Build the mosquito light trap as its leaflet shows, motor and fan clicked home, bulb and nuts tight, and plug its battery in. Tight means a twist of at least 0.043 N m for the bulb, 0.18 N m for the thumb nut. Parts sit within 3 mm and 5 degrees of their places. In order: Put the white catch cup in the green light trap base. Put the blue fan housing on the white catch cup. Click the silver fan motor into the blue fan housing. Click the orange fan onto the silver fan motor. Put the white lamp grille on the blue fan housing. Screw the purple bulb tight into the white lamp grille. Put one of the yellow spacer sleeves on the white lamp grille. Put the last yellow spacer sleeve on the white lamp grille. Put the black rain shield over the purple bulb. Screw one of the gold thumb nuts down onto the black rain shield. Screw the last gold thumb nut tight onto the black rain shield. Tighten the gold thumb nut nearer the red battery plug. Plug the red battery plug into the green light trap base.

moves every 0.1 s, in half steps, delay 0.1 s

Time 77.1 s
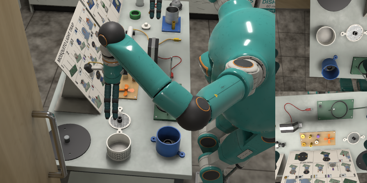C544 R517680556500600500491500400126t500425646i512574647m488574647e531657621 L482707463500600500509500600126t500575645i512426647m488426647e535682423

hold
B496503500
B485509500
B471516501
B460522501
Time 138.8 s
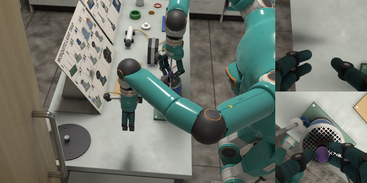C544 R531737526499600500427500568023t500479645i512520646m488519646e552657595 L493744471500600501510499600029t500524646i512478647m488478646e545689418

R500500503500386500500
R500498500500386500500e487526509
R500500500500388500500
R499500501501388501500
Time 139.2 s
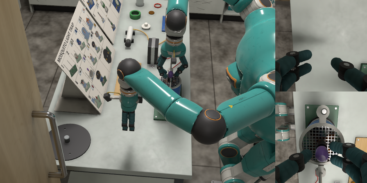C544 R532737527500600500400500490027t500478645i512521646m488522646e548664598 L493744471500600500510500600029t500524646i512478647m488478646e545689418

R499500501501388501500e489524502
R500500500501386499500
R499500499501386499500e490524507
R497500500500388500500
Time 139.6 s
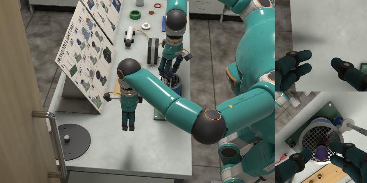C544 R532737527500600500441500419027t500478645i512521646m488522646e546670600 L493744471500600500510500600029t500524646i512478647m488478646e545689418

R497500500501386501500
R499502499500386500500e490524498
R499500499500386500500
R499500501500386500500e494516500
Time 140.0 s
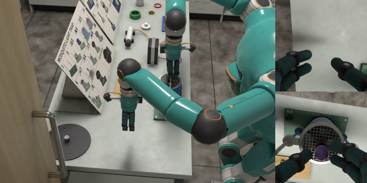C544 R531737527500600500520500402027t500478645i512521646m488522646e543675601 L493744471500600500510500600029t500524646i512478647m488478646e545689418

R499502501501386501500
R499500499501386501500
R500500497503386500500
R497500497500386500500e495516497
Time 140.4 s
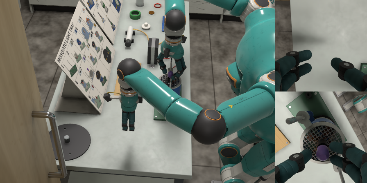C544 R531737527499600500587500451027t500478645i512521646m488522646e542680601 L493744471500600500510500600029t500524646i512478647m488478646e545689418

R500500497500388500500
R501500499500386500500
R501500499500386500500
R500500500501388501500e496516498
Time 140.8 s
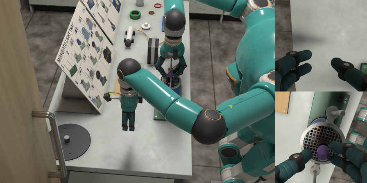C544 R531737526500600500595500532027t500478645i512521646m488522646e540684600 L493744471500600500510500600029t500524646i512478647m488478646e545689418

R501500499501386501500
R503502497500392500500e497510497
R501502499500434500500
R500500500500476500500
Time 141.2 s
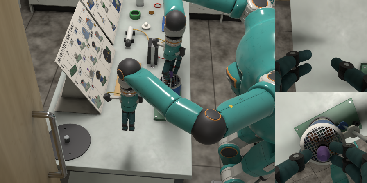C544 R531737526499600500541500591027t500478645i512521646m488522646e539688600 L493744471500600500510500600029t500524646i512478647m488478646e545689417

hold
hold
Rt500503500i500497500m500497500
R501500501500502500500t500511500i500490500m500489500
Rt500503499i500498500m500498500
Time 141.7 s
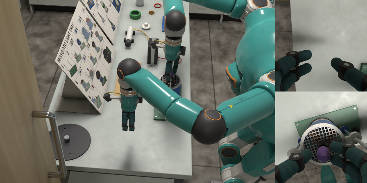C544 R531737526500600500531500595026t500478645i512521646m488521646e539688600 L493744471500600500510500600029t500524646i512478647m488478646e545689418

R500500500500502500500t500501500i500499500m500499500
R500498500500508500500t500504500i500496500m500496500
R501498499500520500500t500503501i500496501m500496501
R500500500500552500500t500504500i500496500m500496500
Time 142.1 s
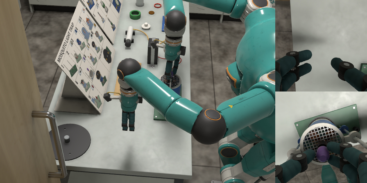C544 R531737526500600500534500594017t500483645i512516646m488517646e540687600 L493744471500600500510500600029t500524646i512478647m488478646e545689418

R499500501500586500500i500499499m500499499
R499500501500602500500t500508496i500494497m500494497e504484502
R499502501500606500500t500514493i500489495m500489495
R499502501500606500500t500517492i500487495m500487495e504482499
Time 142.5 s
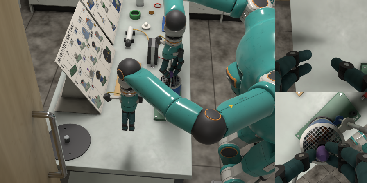C544 R531737526499600500578500563012t500485645i512514646m488514646e540686600 L493744471500600500510500600029t500524646i512478647m488478646e545689418

R499502501500606500500m500487495
R500500500500606500500e506480500
R500502500500606500500
R500502500499608501500
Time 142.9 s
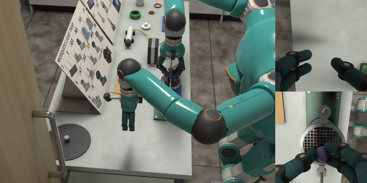C544 R531737527500600501599500489009t500487644i512513646m488513646e541682600 L493744471500600500510500600029t500524646i512478647m488478646e545689418

R500504500499606501500e504482502
R500502500500606500500
R500502500500606500500e507478496
R500502500499606499500
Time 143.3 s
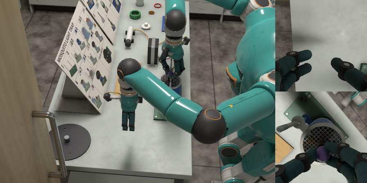C544 R531737527500600501562501422009t500487644i512513646m488513646e542678600 L493744471500600500510500600029t500524646i512478647m488478646e545689418

R499502499499606501500e508478500
R499502499500606500500
R499504499500606500500e509476495
R499502499500606500500
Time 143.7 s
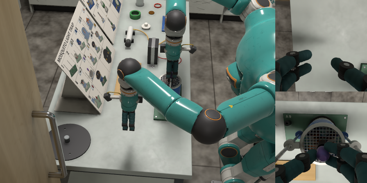C544 R531737527500600500488500401009t500487644i512512646m488513646e544673600 L493744471500600500510500600029t500524646i512478647m488478646e545689418

R499502499499606501500
R499502499499606501500e510476493
R499502499500606500500
R497502497500606500500
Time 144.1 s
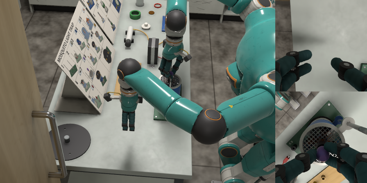C544 R532737527500600500428500431009t500487644i512512646m488513646e546668599 L493744471500600500510500600029t500524646i512478647m488478646e545689418

R497502500500608500500e513472491
R497502500500608500500
R499500499500606500500
R499500499500606500500e515472487
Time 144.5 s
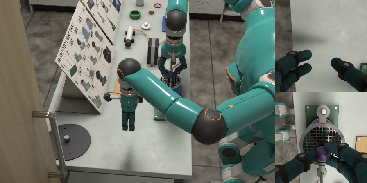C544 R532738526500600500401500513009t500487644i512512646m488513646e549663597 L493744471500600500510500600029t500524646i512478647m488478646e545689418

R499500499500606500500
R499500499500606500500
R497502500500606500500e518470484
R497502500500606500500
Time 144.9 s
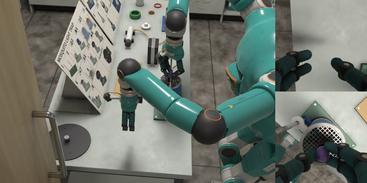C544 R532737526500600500439500579009t500487644i512512646m488513646e552657595 L493744471500600501510500600029t500524646i512478647m488478646e545689418

R497502500501598501500
R500502500500562500500
R500502500500522500500
R500500500500504500500
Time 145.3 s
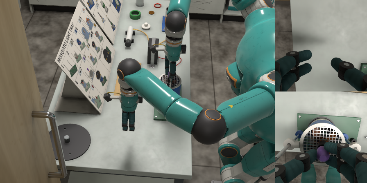C544 R531738526500600500500500600009t500487644i512512646m488513646e555652591 L493744471500600501510500600029t500524646i512478647m488478646e545689418

hold
Rt500513494i500490496m500491496
Rt500508497i500494498m500494498
R500502500500498500500t500503499i500498499m500498499
R500502500500496500500t500499500i500501500m500501500
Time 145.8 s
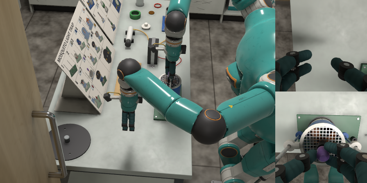C544 R531738526500600500502500600009t500487645i512513646m488513646e555652591 L493744471500600500510500600029t500524646i512478647m488478646e545689418

R500502500500492500500t500498500i500502500m500502500
R500500500500480500500t500497500i500503500m500503500
R501500501500444500500t500496500i500504500m500504500e492512510
R501500501500408500500t500494500i500507500m500506500
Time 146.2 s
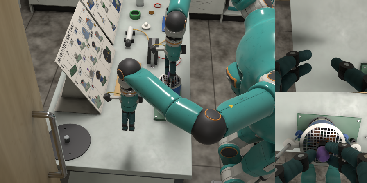C544 R531738526500600500494500600014t500484645i512515646m488516646e555652592 L493744471500600500510500600029t500524646i512478647m488478646e545689418

R501500501500390500500e482528519
R501500501500386500500
R501500501500386500500
R501502501500388500500t500499501e485528513
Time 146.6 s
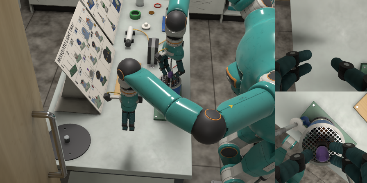C544 R532737526499600500427500568025t500479645i512521646m488521646e551658595 L493744471500600501510499600029t500524646i512478647m488478646e545689417

R501500501500388500500m500500501
R500500503500386500500
R497500503500386500500e487528509
R499498501501386501500i500500501
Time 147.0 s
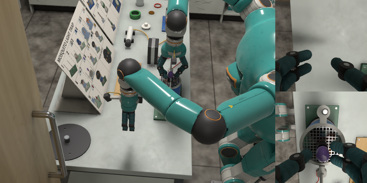C544 R532738527500600500400500491027t500478646i512522646m488522647e548665599 L493744471500600501510500600029t500524646i512478647m488478646e545689418

R499498501501386501500
R497500500501386499500e488526505
R497500500501386499500
R497500500500386500500
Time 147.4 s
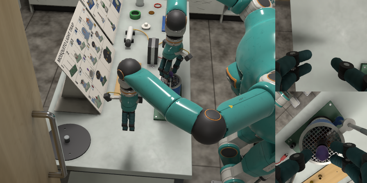C544 R531737527500600500440500420027t500478646i512522647m488521647e545670600 L493744471500600500510500600029t500524646i512478647m488478646e545689417

R499502501500386500500e491522502
R497500500500386500500
R499500499500388500500
R500502497500388500500e492524500
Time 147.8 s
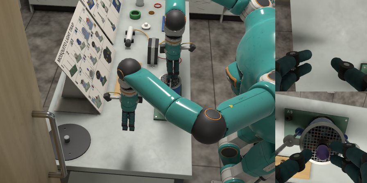C544 R531737527500600500521500402027t500478646i512522647m488521647e543675601 L493744471500600501510499600029t500524646i512478647m488478646e545688418

R499500499501386501500
R499500499501386501500e495514497
R500500497500386500500
R500500500500386500500
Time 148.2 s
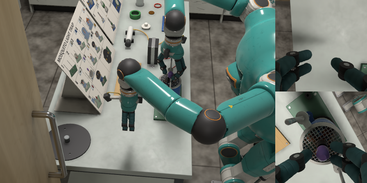C544 R531737527500600500587500450027t500478646i512522647m488521647e542680601 L493744471500600501510500600029t500524646i512478647m488478646e545689418

R500500500500386500500e494520500
R501500499501386501500
R503500497501386501500
R503502497501386499500e496516498
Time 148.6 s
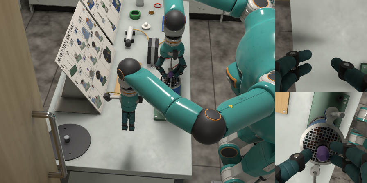C544 R531737527500600500598500522027t500478646i512522647m488521647e540684601 L493744471500600501510500600029t500524646i512478647m488478646e545689417

R501502499500386500500
R501500499500394500500
R503502500500434500500
R500500500500476500500
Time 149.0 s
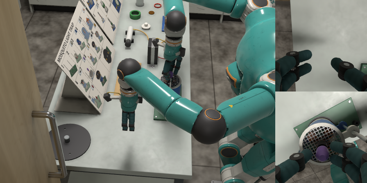C544 R531738526500600500541500591027t500478646i512522647m488521647e539688600 L493744471500600500510500600029t500524646i512478647m488478646e545689418

hold
R500500500
Rt500505500i500495500m500495500
Rt500506500i500489500m500494500
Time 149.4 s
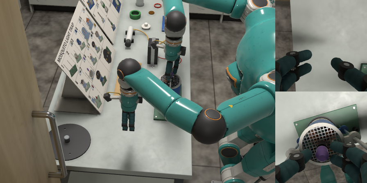C544 R531738526500600500531500595027t500478646i512522647m488521647e539689600 L493744471500600500510500600029t500524646i512478647m488478646e545689418

R500498500500502500500t500506500i500494500m500494500
Rt500506500i500494500m500494500
R500500500500502500500t500502499i500498499m500498499
R500500500500506500500t500507497i500493498m500495498
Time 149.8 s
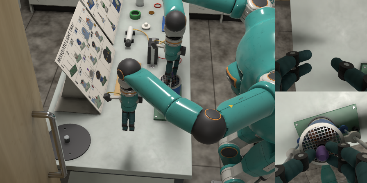C544 R531737526500600500532500595013t500484646i512515647m488515647e539689600 L493744471500600500510500600029t500524646i512478647m488478646e545689418

R499500499500518500500t500511495i500490496m500492497
R499500499500556500500t500512495i500490496m500492497e503486500
R500500500500592500500t500512495i500489496m500492497
R499498501500608500500t500512495i500489496m500492497
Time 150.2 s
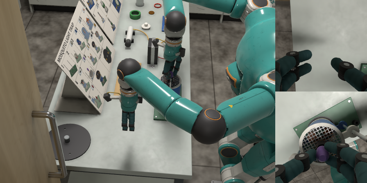C544 R531737526500600500558500581010t500486645i512513647m488513646e539688600 L493744471500600500510500600029t500524646i512478647m488478646e545689418

R499498501500612500500t500514494i500488495m500490496e504482502
R499500501499614501500t500515493i500486494m500489495
R500500500499614501500e507478505
R500498500500612500500m500490496
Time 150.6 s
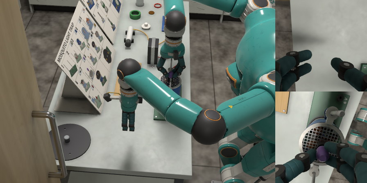C544 R531738526499600500599501512009t500486645i512513646m488512646e540684600 L493744471500600500510500600029t500524646i512478647m488478646e545689418

R501500501500612500500e506480500
R501502501500612500500
R501498501500612500500e505478503
R501500501500612500500
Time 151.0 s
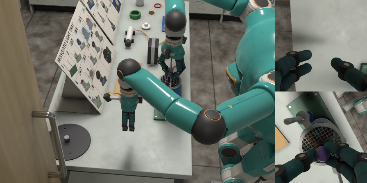C544 R531737527500600500576501435009t500486645i512513646m488512646e542680600 L493744471500600500510500600029t500524646i512478647m488478646e545689418

R501500501499612501500e510474502
R501504501499612499500
R500500500499612499500e510474499
R500502500500614500500
